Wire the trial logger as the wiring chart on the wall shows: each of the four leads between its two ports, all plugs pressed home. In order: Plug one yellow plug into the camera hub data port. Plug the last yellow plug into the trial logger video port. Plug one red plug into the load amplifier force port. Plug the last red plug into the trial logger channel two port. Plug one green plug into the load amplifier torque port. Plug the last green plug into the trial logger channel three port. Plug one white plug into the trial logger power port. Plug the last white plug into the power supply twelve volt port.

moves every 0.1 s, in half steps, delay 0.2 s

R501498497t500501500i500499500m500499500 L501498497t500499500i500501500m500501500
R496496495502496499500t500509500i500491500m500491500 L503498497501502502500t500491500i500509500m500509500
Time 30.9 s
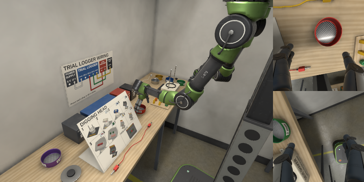C528 R665668624500599511572507431126t500425646i512574647m488574647e669603521 L518667504499599515566490574126t500575645i512426647m488426647e572602426

R489492489503490497500t500512500i500488500m500488500 L507498497502506504500t500488500i500512500m500512500
R472484479506478493500t500511500i500489500m500489500 L517498495504512509500t500489500i500511500m500511500
R454476468511466489500t500510499i500490499m500490499 L529498492506522515500t500489500i500511500m500511500
R435468454515450485500t500511500i500489500m500489500 L542498491509530520500t500489500i500511500m500511500
R417460444519438483500t500511500i500489500m500489500 L552496489510538524500t500489500i500511500m500511500
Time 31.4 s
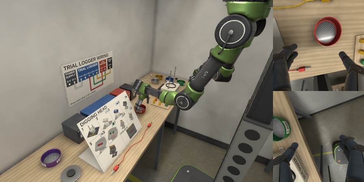C528 R663667623501599512576507436107t500437646i512561647m488561647e668604518 L520667504497599515569491572108t500563646i512438647m488438647e574603424

R408456437522430480500t500512500i500488500m500488500 L558496488512544528500t500489500i500511500m500511500
R402452433524426479500t500511500i500489500m500489500 L563496489513546529500t500489500i500511500m500511500
R399452432524424479500t500511500i500489500m500489500 L564496488511548530500t500489500i500511500m500511500
R399452432524422481500t500511500i500488500m500488500 L565496490511548530500t500489500i500512500m500512500
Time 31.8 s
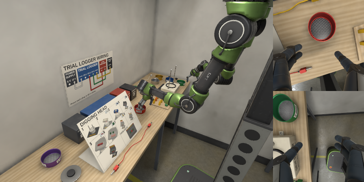C528 R651661615505597523593504463080t500451646i512548647m488548647e665606508 L527667503488597522582497557082t500550646i512451647m488451647e581606419

R399452432524422481500t500512500i500488500m500488500 L565496490511548530500t500489500i500512500m500512500
R399452432525422483500t500512500i500488500m500488500 L565496490513548529500t500488500i500512500m500512500
R399450432525422483500t500512500i500488500m500488500 L564496488513548529500t500488500i500512500m500512500
R399450432525422483500t500512500i500488500m500488500 L564496488510550528500t500498499i500502499m500502499
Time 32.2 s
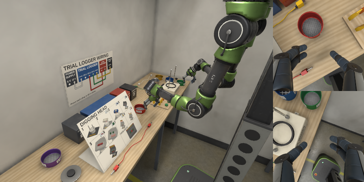C528 R636654606503593538600495503053t500464646i512534647m488534647e664608499 L536666502479593531593509534055t500537646i512465647m488465647e589607412

R399450432526422485500t500506499i500496499m500496499 L564496488510548528500t500489497i500509498m500509498
R399452432526422485500t500516495i500488497m500488497 L565496490510548528500t500495500i500505500m500505500
R397452433527422486500t500505499i500496499m500496499 L565494490512548528500t500490498i500507499m500507499
R398454435527422486500t500514495i500489497m500489497 L563494490512550528500t500482494i500515496m500515496
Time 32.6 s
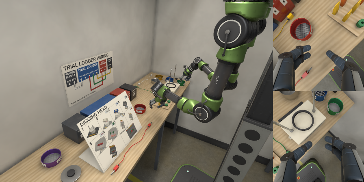C528 R620647596494587550590483541030t500476645i512524646m488524646e664608493 L546666501475587542597523511036t500527645i512474646m488474646e595608405

R398452435527422486500t500496502i500502501m500502501 L563494490510550528500t500496499i500503499m500503499
R399452437527422486500t500495502 L563496490510548528500t500505502i500497501m500497501
R400454438526422489500 L563494490510548528500i500493503m500493503
R401454442526422489500i500502501m500502501 L563496490510548528500
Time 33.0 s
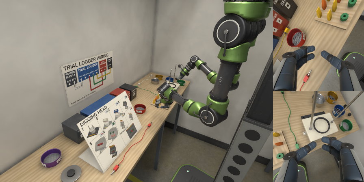C528 R604639586478580556565469569015t500485643i512517645m488517645e665608491 L555665500474581553592537488014t500515642i512483644m488483644e600608398

R406456447525426492500 L561496489509546527500t500503501
R412460453523432492500 L554496490508542525500
R429468461519444494500 L543496493508534518500
R446476471516458496500 L532496493505524513500
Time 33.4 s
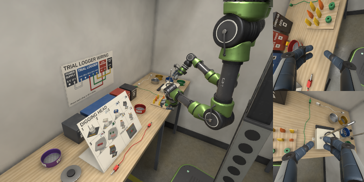C528 R589632578460574555532455584024t500479645i512520646m488520646e663608494 L565664499477574563580551469029t500524645i512477647m488477647e602607392

R466484482510472498500 L520496496503516507500
hold
hold
hold
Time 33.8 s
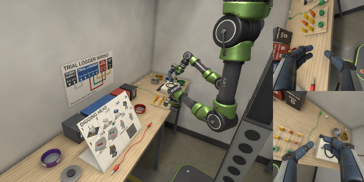C528 R580629573450571550512448584024t500479645i512520646m488520646e661608496 L570664499481571568571558460030t500524645i512477647m488477647e603607389

R501498497
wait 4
R503498497 L503498497
hold
hold
hold
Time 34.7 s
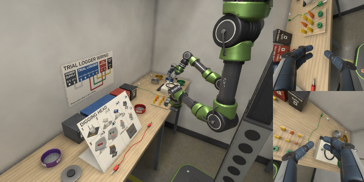C528 R580629573449570550510447585024t500479645i512520646m488520646e661608496 L570664498481571568571558459030t500524645i512477647m488477647e603607389

hold
B501501500
B505506499
B514515497
R497498497 B524525495
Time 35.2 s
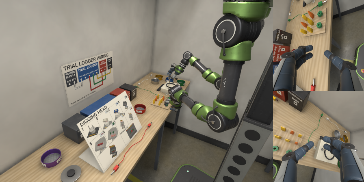C528 R580629573449570550510447585024t500479645i512520646m488520646e660608496 L570663498481571568571558459030t500524645i512477647m488477647e602606389

B532534493
B538541492
L491502500500500500500 B543546491
B546548491
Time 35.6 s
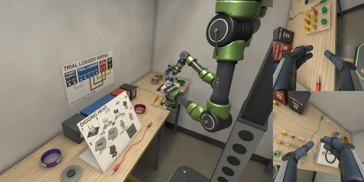C528 R568628571450570551512448584024t500479645i512520646m488520646e644608493 L557663497482571568570558458030t500524645i512477647m488477647e584606387

B545548491
B542545491
B537540492
L505498497 B531533494
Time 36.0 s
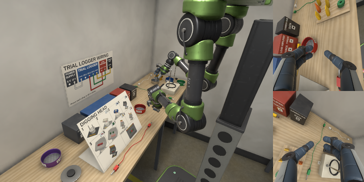C528 R543629570452571552513447584024t500479645i512520646m488520646e619608489 L531664496484571569569558456030t500524645i512477647m488477647e556607385

B522524496
B513514497
hold
hold
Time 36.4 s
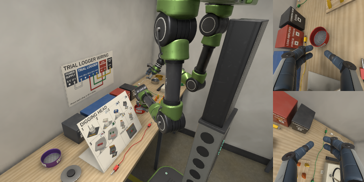C528 R528629569453571553515447584024t500479645i512520646m488520646e605608488 L514664495485571569568558455030t500524645i512477647m488477647e541606384

hold
hold
hold
hold
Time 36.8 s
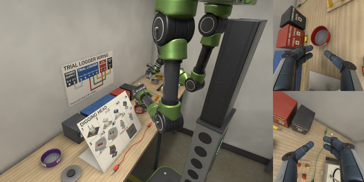C528 R530628569452570553515448584024t500479645i512520646m488520646e605608488 L516663496485571569568558455030t500524645i512477647m488477647e541606384

hold
hold
hold
hold
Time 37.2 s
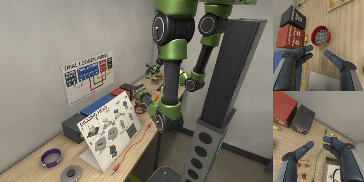C528 R528629569453571553515447584024t500479645i512520646m488520646e605608488 L514664496485571569568558455030t500524645i512477647m488477647e541606384

hold
hold
hold
R496508491501496497500
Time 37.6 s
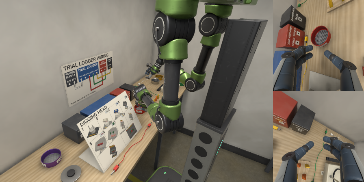C528 R529629569452570553515447584024t500479645i512520646m488520646e605608488 L515663496485571569568558455030t500524645i512477647m488477647e541606384

R488518481503488492500 L501498497498498501500
R474540462504476482500 L504498498494498501500
R459562444505464473500 L504498498490496503500
R442584428507450465500 L502498499487496502500
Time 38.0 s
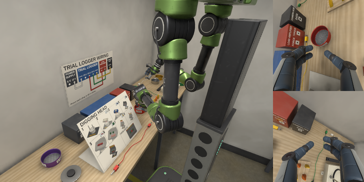C528 R528630568452571552511447584024t500479645i512520646m488520646e605608488 L515664496485571569568558455030t500524645i512477647m488477647e541607384

R431600416506440459500 L502500499486494503500
R424608410507434456500 L500500500486494503500
R421612405506432454500 L502500499484494504500
R418612407504432453500 L504498498484494504500
